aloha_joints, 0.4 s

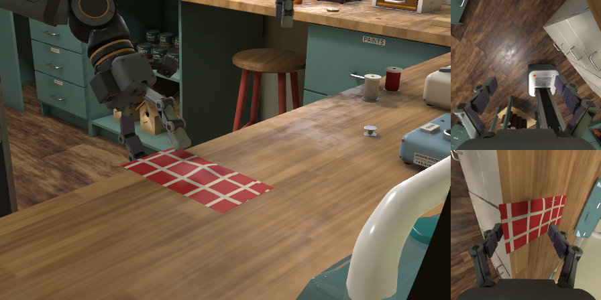R joints -40 3 111 -36 -48 -23, 303 -333 12, 45 -45 -77, 54 -54 64, 87. L joints 22 0 78 0 -100 0, 532 216 98, 0 0 -100, 0 -100 0, 106. Torso joints 906. Camera 363 -1103 343, 3 92 -39, 100 -3 2
[0.377, -0.001, 1.362, -0.002, -1.739, -0.001, 1.00, -0.697, 0.056, 1.934, -0.631, -0.835, -0.402, 0.82, 0.906]

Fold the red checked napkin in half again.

[0.379, -0.002, 1.360, -0.004, -1.739, -0.001, 1.00, -0.768, -0.016, 2.022, -0.665, -0.834, -0.446, 0.33, 0.906]
